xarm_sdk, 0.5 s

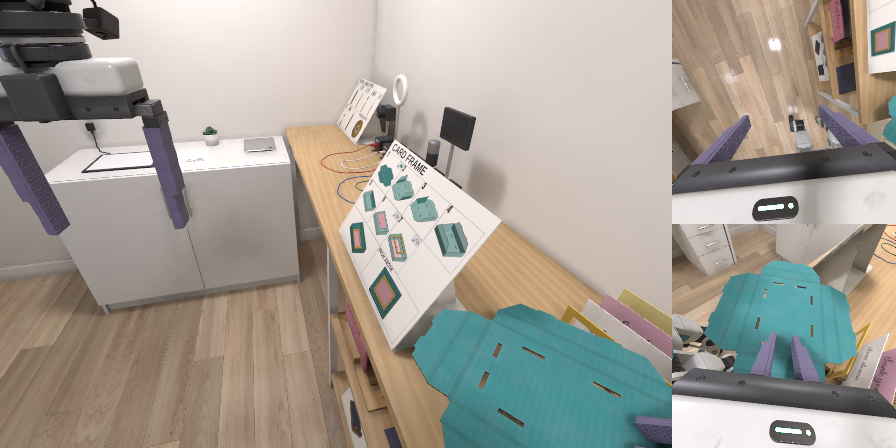R 282 -354 141, 51 49 -71, 70 -72 0, 28. L 498 216 320, 0 0 -100, 0 -100 0, 128. Base. Head -5 32. Camera 159 -8 509, 85 -8 -53, -10 -100 0
right.set_servo_cartesian([281.8, -354.1, 141.4, 179.7, -44.8, 44.5])
right.set_gripper_position(184)
left.set_servo_cartesian([498.2, 216.2, 320.1, 180.0, 0.0, 0.1])
left.set_gripper_position(850)
base.move(0.0, 0.0, 0.0)
head.move(-5.5, 31.9)

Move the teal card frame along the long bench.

right.set_servo_cartesian([289.3, -327.6, 64.6, 180.0, -45.0, 47.6])
right.set_gripper_position(0)
left.set_servo_cartesian([498.5, 216.1, 319.8, 180.0, 0.0, 0.1])
